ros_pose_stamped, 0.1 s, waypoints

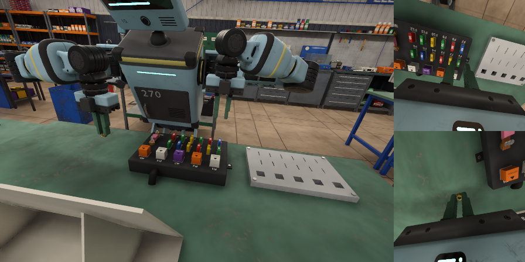R 461 -68 111, 0 0 -100, 12 99 0, 12. L 360 291 171, 0 0 -100, 0 100 0, 21. Base. Camera 905 290 371, -89 -12 -44, -16 98 6
right_pose: {position: {x: 0.4611, y: -0.0678, z: 0.1112}, orientation: {x: -0.058, y: -0.998, z: 0.001, w: 0.001}}
right_gripper: {position: 0.0123}
left_pose: {position: {x: 0.3596, y: 0.2911, z: 0.1705}, orientation: {x: -0.001, y: -1.000, z: 0.000, w: 0.002}}
left_gripper: {position: 0.0208}
base: {forward: 0.0000, left: 0.0000, turn_left: 0.000}

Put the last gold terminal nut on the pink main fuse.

right_pose: {position: {x: 0.4138, y: 0.0057, z: 0.1180}, orientation: {x: -0.055, y: -0.998, z: 0.001, w: 0.000}}
right_gripper: {position: 0.0082}
left_pose: {position: {x: 0.3595, y: 0.2912, z: 0.1707}, orientation: {x: 0.001, y: -1.000, z: 0.001, w: 0.000}}
left_gripper: {position: 0.0203}
base: {forward: 0.0005, left: -0.0003, turn_left: -0.001}
